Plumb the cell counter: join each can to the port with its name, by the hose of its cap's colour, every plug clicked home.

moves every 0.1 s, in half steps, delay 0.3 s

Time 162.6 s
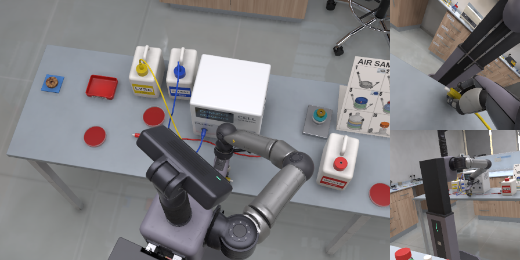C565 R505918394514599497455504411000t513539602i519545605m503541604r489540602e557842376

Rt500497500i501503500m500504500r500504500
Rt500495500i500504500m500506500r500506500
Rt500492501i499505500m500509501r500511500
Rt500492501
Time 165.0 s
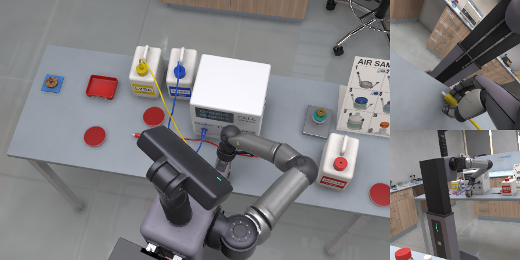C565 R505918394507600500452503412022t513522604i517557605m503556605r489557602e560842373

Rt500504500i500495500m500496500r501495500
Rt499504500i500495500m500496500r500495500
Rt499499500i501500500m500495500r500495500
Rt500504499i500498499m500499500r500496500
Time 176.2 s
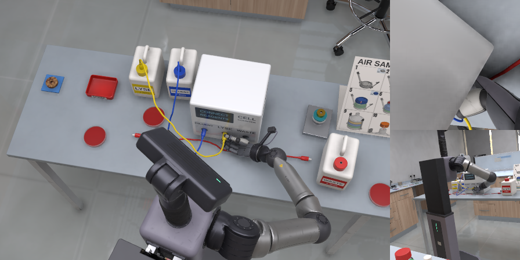C565 R507906429413477543482597516009t513529604i518552606m503550605r489545602e570867338

Rt501522491r501497499
R498498496t500515494i498489496m501497498r500502500
R499498498t499500499i499500499m501505500r499509501
Rt498490500i500508499m500508500r500517501
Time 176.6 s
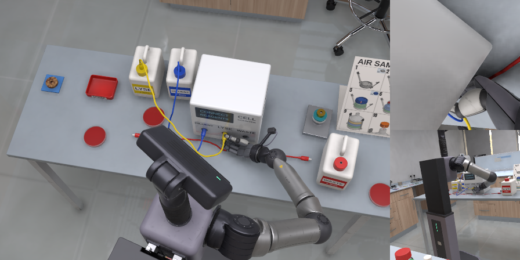C565 R507905428413477543482597517009t514529604i519552606m503550605r489544602e570867337

Rt498488500i500508499m500509500r501513500
Rt498488500i500508499m500507500r501509499
Rt499495500i499504499
Ri500501500m500501500
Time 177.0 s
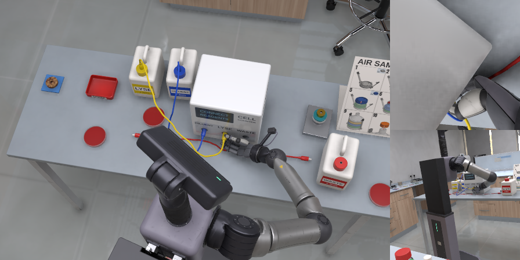C565 R507905428413476543482597517018t513525604i518556606m503556605r489555603e570867337

R497500499i500499500
R509502492
R521504482
R524506459
R515506439
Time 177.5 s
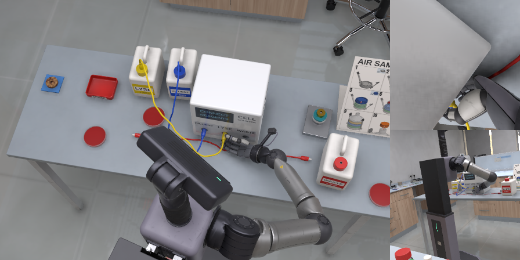C565 R507905428413476543482597517031t512517604i518561605m503561605r490561602e570867337

R506504428
R500502433
R498500449
R496502465
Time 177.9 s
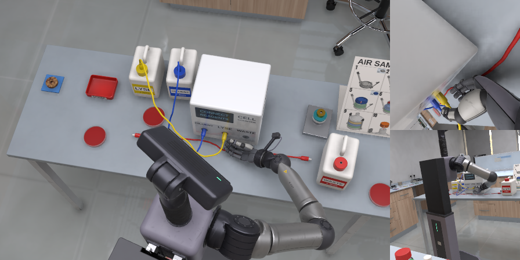C565 R511906422413476543482597517030t512518604i518561605m503561605r490561602e572866331

R498502481
R499500492
hold
hold
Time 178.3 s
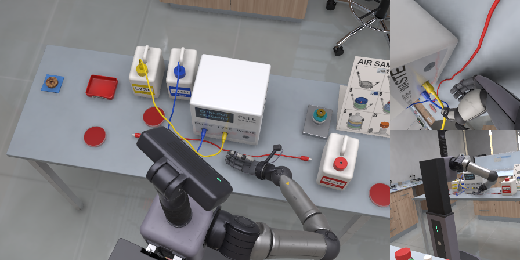C565 R511907413413476543482597517030t512518604i518561605m503561605r490561602e574864324

hold
R500496500495506498500
R503492501489512496500
R505486502482522493500
R508480503476528491500
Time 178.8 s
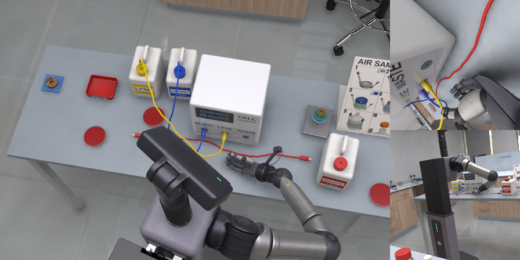C565 R511907411413476543482597517030t512518604i518561605m503561605r490561602e574863323

R511476504471532488500
R512474503467532490500
R517474504465530489500
R519476503462528492500e512454508
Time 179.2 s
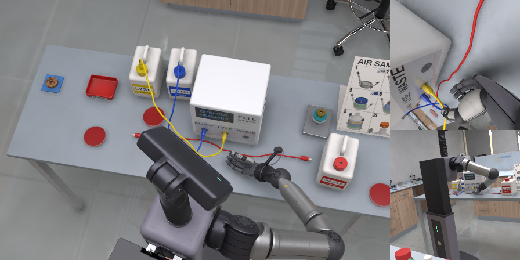C565 R512905412417484554487599510030t512518604i518561605m503561605r490561602e577858322

R523478503457524492500e507470506
R529482501455518496500e505476507
R534486503454510498500
R537490504452502501500
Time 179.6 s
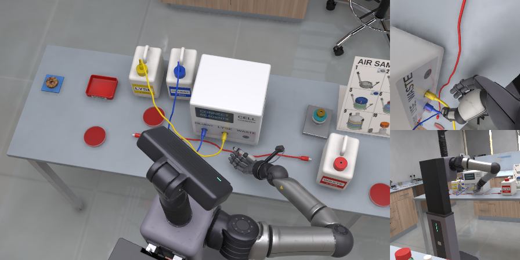C565 R515902413427501569493599492030t512518604i518561605m503561605r490561602e580848324

R538494503451498502500
R538494503451496502500
R543496503452496499500
R545498504454494498500
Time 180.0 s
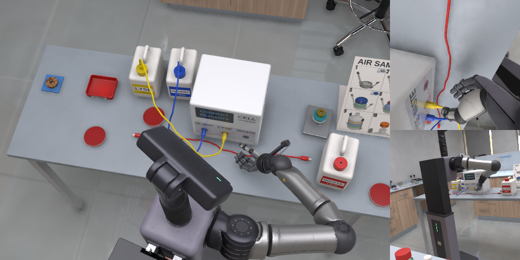C565 R521900413433521571494594467030t512518604i518561605m503561605r490561602e581844326

R549500503454496494500
R548500501455496491500
R548498501455498487500
R548498501454500483500
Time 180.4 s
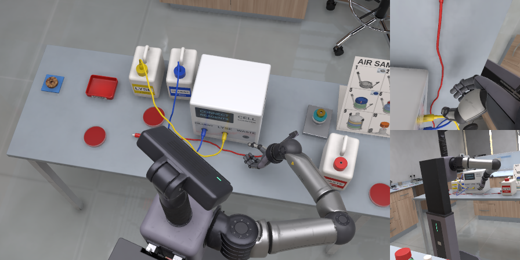C565 R528900413431540561495581441030t512518604i518561605m503561605r490561602e581842333

R549500503456502479500
R552502504457504475500
R553502506461508471500
R552502504463510470500
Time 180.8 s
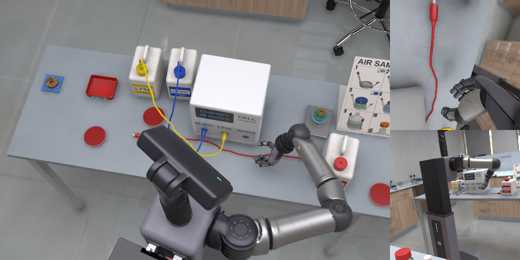C565 R537900413434558547500562422030t512518604i518561605m503561605r490561602e579840341

R550502505466512467500
R549504503468512466500
R547504504472514464500
R545504503473516463500e480498539
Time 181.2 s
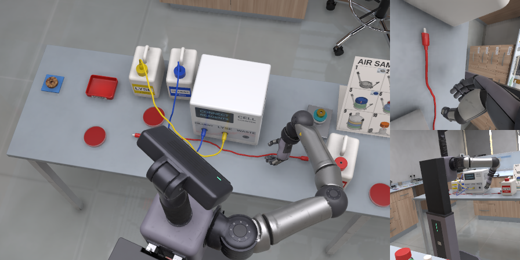C565 R547901413445577533505542409030t512518604i518561605m503561605r490561602e576838350

R543504503475518463500e479500537
R540504502476520460500
R540506502478520459500
R542506502478520459500
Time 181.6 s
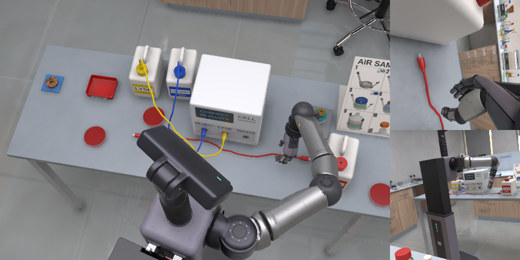C565 R556903414464591521504524403030t512518604i518561605m503561605r490561602e573836357

R541504504481520460500
R538504503482520462500
R534504503485518465500
R529504501487514469500e474498531
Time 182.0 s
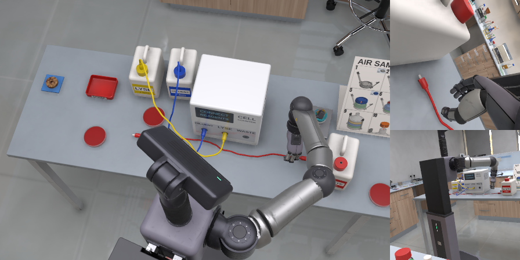C565 R564904414488599511496510401030t512518604i518561605m503561605r490561602e569836364

R522504499490510476500e478496525
R515500500493508483500
hold
R502498499498502494500
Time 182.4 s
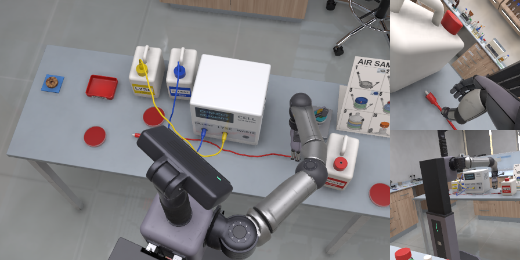C565 R571905414509600501486502401030t512518604i518561605m503561605r490561602e564837369

hold
hold
hold
hold
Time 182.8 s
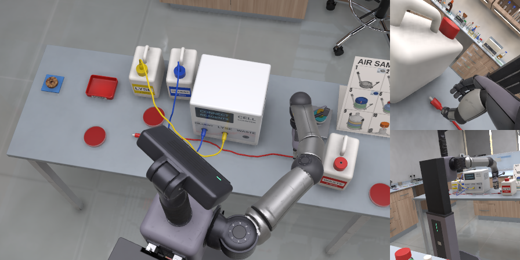C565 R574905414516599497483500401030t512518604i518561605m503561605r490561602e562836372

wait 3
R503520497497500499500
R508540494495500498500
R510558493493500499500
R511558495493500499500
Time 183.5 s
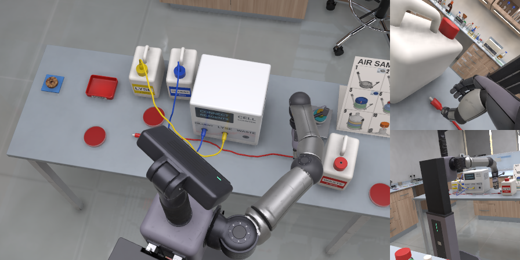C565 R574906414517598497483500401030t512518604i518561605m503561605r490561602e562837372

R506550498
R502536499
R497520499
R497508499
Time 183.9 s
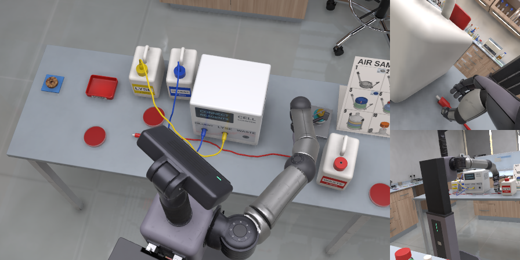C565 R576915413518598493483496402030t512518604i518561605m503561605r490561602e558842374

hold
hold
Rt500504500i500497500m500496500r500496500
Ri500496500m500495500
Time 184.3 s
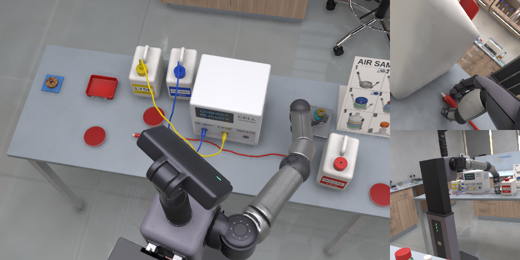C565 R576919413518598492483495402030t512518604i518561605m503561605r490561602e555846376

Rr500495500
Rt500504500i500496500m500495500r500495500
Ri500496500m500495500r500496500
Rt500503500i500496500r500495500
Rt500503500i500496500m500495500r500495500
